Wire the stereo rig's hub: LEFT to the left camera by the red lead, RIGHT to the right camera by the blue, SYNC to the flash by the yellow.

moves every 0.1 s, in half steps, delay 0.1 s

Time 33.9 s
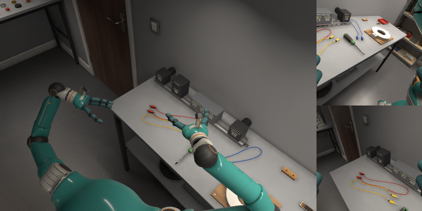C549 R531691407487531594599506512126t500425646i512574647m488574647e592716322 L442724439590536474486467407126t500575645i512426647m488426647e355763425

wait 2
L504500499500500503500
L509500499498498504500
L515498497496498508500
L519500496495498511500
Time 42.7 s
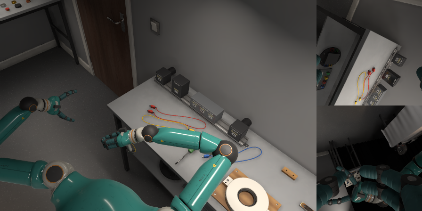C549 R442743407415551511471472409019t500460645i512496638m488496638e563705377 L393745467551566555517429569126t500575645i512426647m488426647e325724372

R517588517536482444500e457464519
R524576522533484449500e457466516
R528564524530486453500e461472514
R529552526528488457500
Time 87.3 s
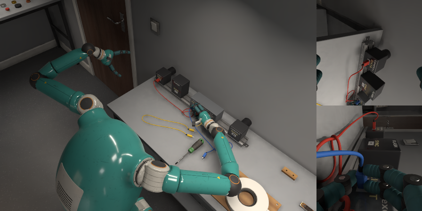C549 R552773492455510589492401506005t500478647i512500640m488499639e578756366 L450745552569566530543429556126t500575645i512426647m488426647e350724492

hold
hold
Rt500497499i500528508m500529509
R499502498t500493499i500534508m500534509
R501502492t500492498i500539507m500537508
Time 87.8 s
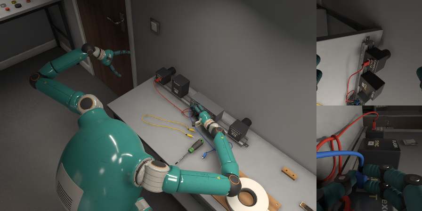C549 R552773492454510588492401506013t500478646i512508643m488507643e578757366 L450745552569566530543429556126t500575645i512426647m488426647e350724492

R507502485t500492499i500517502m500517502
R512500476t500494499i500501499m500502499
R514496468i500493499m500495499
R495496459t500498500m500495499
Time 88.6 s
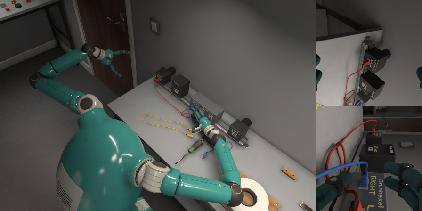C549 R550770480455509589491401506043t500468645i512528647m488528647e578753354 L450745552569566530543429556126t500575645i512426647m488426647e350724492

R493456490502498499500
R494450485510490493500
R495448479517482485500
R497458472522478482500
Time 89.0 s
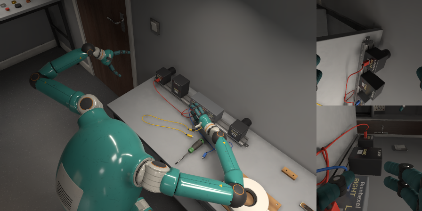C549 R549760477451507587488401501039t500471646i512528647m488528647e579748352 L450745552569566530543429556126t500575645i512426647m488426647e350724492

R497472468523476481500
R495486466523476481500
R494494465523476481500
R496498464522476482500
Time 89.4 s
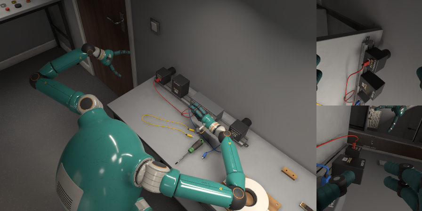C549 R548754470437501578475405481039t500471646i512528647m488528647e578751350 L450745552569566530543429556126t500575645i512426647m488426647e350724492

R496502461522476482500
R496504461524476482500
R495508462522476482500
R495508462522476482500
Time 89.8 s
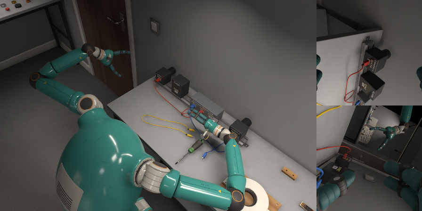C549 R547755461424498565467414460039t500471646i512528647m488528647e577754349 L450745552569566530543429556126t500575645i512426647m488426647e350724492

R496508461523476481500
R496508461523476481500
R495508462522476482500
R495510462522476482500
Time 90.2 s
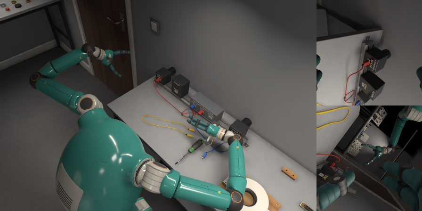C549 R546757452414500551465428441039t500471646i512528647m488528647e577756350 L450745552569566530543429556126t500575645i512426647m488426647e350724492

R496510461523476481500
R496510461522476479500
R495508462520476480500
R495508462522476482500
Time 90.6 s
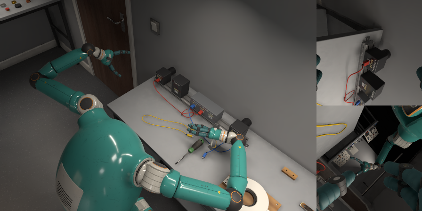C549 R545759443407506536467444424039t500471646i512528647m488528647e577756351 L450745552569566530543429556126t500575645i512426647m488426647e350724492

R496508461523476481500
R497508462523476481500
R496508464522476482500
R497508465522476482500
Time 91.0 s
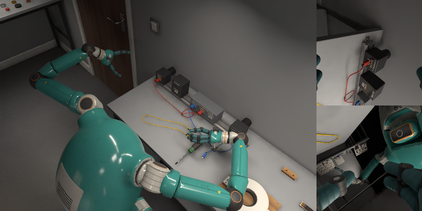C549 R544761434403514521475463410039t500471646i512528647m488528647e577756351 L450745552569566530543429556126t500575645i512426647m488426647e350724492

R500508466520476480500
R503508466522476479500
R505508469523476481500
R507508473522476482500
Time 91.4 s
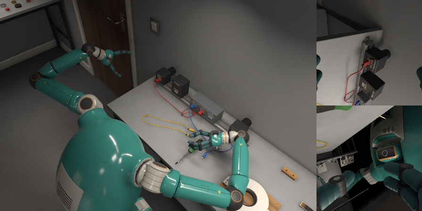C549 R544763426404526507488482402039t500471646i512528647m488528647e577755352 L450745552569566530543429556126t500575645i512426647m488426647e350724492

R508508474522476482500
R510508476523476481500
R512508479523476481500
R515508479522476482500e506476501
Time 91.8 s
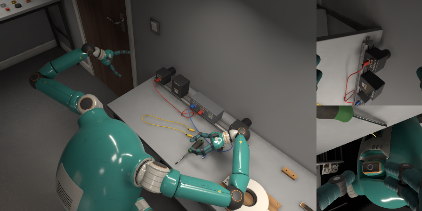C549 R546765421408539496504500400039t500471646i512528647m488528647e578754353 L450745552569566530543429556126t500575645i512426647m488426647e350724492

R518508480520478480500e508460497
R520508483522478479500e506454495
R523508488523476481500e506454498
R530508493523476481500e506458505
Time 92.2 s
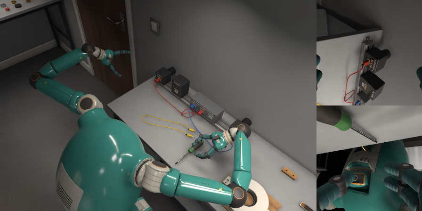C549 R550768416416553488522514404039t500471646i512528647m488528647e579745352 L450745552569566530543429556126t500575645i512426647m488426647e350724492

R535510497523478481500e506458508
R538510502523478481500e504462509
R541510502520478480500e504466512
R541510505520476480500e503474510
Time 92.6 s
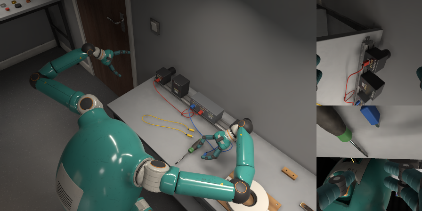C549 R558770416427567485541526413039t500471646i512528647m488528647e580737354 L450745552569566530543429556126t500575645i512426647m488426647e350724492

R542512507523476481500e501476504
R539514506523478481500e501484504
R536518506522478479500e500492500
R531524505522476479500
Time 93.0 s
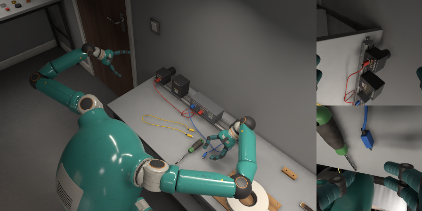C549 R567773418440579486560532426039t500471646i512528647m488528647e580734355 L450745552569566530543429556126t500575645i512426647m488426647e350724492

R525524504522478482500
R514514502515486489500
hold
hold
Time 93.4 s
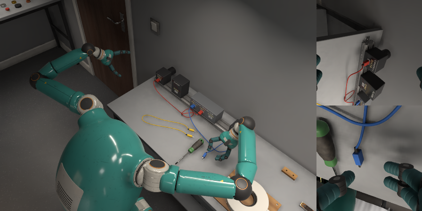C549 R572777419450586489572534440039t500471646i512528647m488528647e580734354 L450745552569566530543429556126t500575645i512426647m488426647e350724492

hold
Rt500488500i500491502m500492502
Ri500483495m500483495
Ri500482495m500482495
Ri500482494m500482494
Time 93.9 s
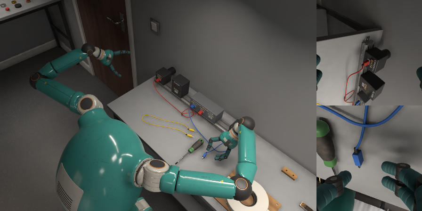C549 R572777419450586489572534439038t500462646i512517646m488518646e580734354 L450745552569566530543429556126t500575645i512426647m488426647e350724492

Ri500486495m500486495
Ri500487495m500487495
Ri500490496m500490496
hold
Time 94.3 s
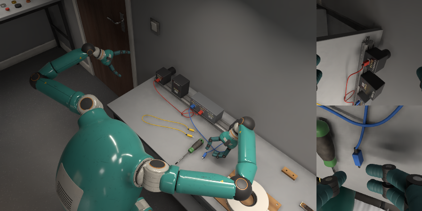C549 R572777419450586489572534439024t500460646i512500639m488500639e580734354 L450745552569566530543429556126t500575645i512426647m488426647e350724492

hold
hold
R491510504502498489500
R483520510505496476500
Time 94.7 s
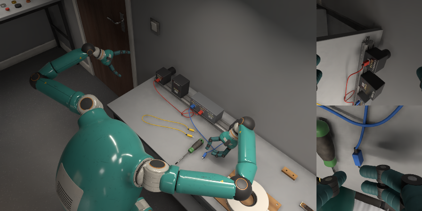C549 R572778419451586489572534439019t500460646i512496638m488496638e580734353 L450745552569566530543429556126t500575645i512426647m488426647e350724492

R478522511506494471500
R480522510506494474500
R489530505503498483500
R496536501501500494500
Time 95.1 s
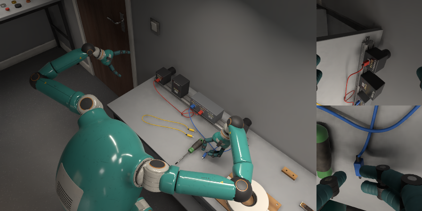C549 R568783421469595491580521444019t500460646i512496638m488496638e580734352 L450745552569566530543429556126t500575645i512426647m488426647e350724492

R500532500
R500522500
R500510500
hold
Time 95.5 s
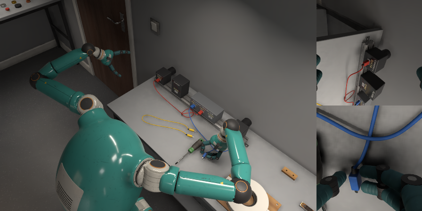C549 R568789421470595491580520444019t500460646i512496638m488496638e579736351 L450745552569566530543429556126t500575645i512426647m488426647e350724492

hold
R500500500t500518500
Rt500519500
Rt500520498
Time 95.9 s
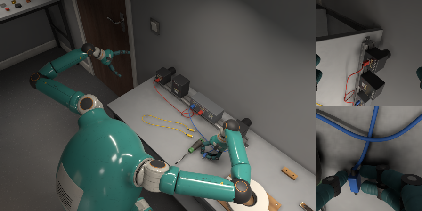C549 R567789421470595492580521444009t500470646i512496638m488496638e579736351 L450745552569566530543429556126t500575645i512426647m488426647e350724492

Rt500522495
Rt500523493
Rt500523492m500497498
Rt500524491i500497498m500493497
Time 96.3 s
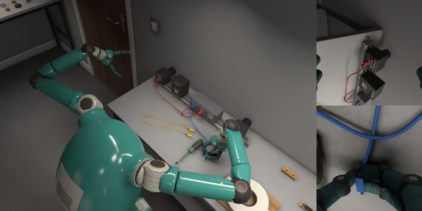C549 R567789421469595492580521444005t500478646i512499639m488500639e579736351 L450745552569566530543429556126t500575645i512426647m488426647e350724492

Rt500525490i500493497m500489495
Ri500490495m500487493
Ri500487493m500486492
Ri500486492m500485491
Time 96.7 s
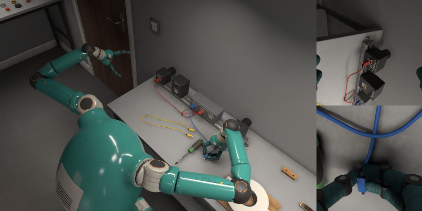C549 R567789421469595492580521444004t500479646i512499639m488501640e579735351 L450745552569566530543429556126t500575645i512426647m488426647e350724492

hold
hold
R502494499
R502478499499502498500i500496498m500492496
